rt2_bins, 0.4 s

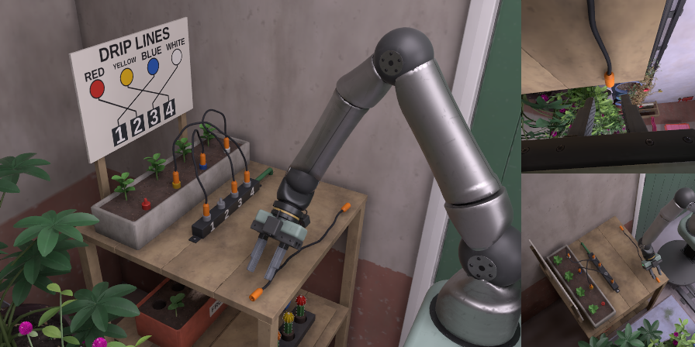R 464 93 60, 6 70 -71, -100 8 0, 35. Base. Camera 41 819 790, 44 -75 -50, -86 -51 1

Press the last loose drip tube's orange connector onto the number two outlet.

0 126 131 123 129 128 128 173 128 128 128
